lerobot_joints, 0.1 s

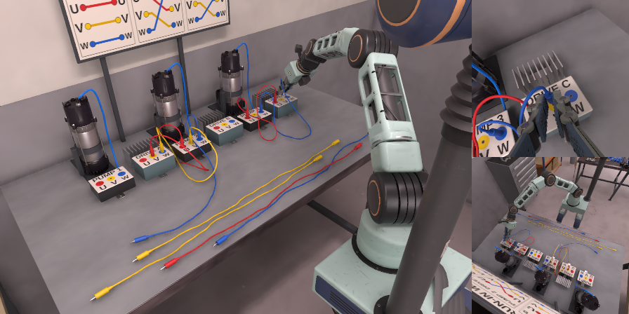R joints 41 50 13 64 13 27 -34, 737 -396 109, 66 -15 -74, -21 -98 1, 11. Torso joints 244. Base. Camera -204 596 715, 65 -51 -56, -63 -77 -4
{"j1.pos": 41.1, "j2.pos": 50.5, "j3.pos": 13.2, "j4.pos": 64.0, "j5.pos": 12.6, "j6.pos": 27.1, "j7.pos": -33.5, "grip.pos": 8, "t1.pos": 244.1, "forward.pos": 0.0, "left.pos": 0.0, "turn_left.pos": 0.0}

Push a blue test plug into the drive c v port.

{"j1.pos": 41.6, "j2.pos": 51.0, "j3.pos": 14.0, "j4.pos": 64.6, "j5.pos": 12.9, "j6.pos": 26.0, "j7.pos": -34.2, "grip.pos": 0, "t1.pos": 244.1, "forward.pos": 0.0, "left.pos": 0.2, "turn_left.pos": 0.0}
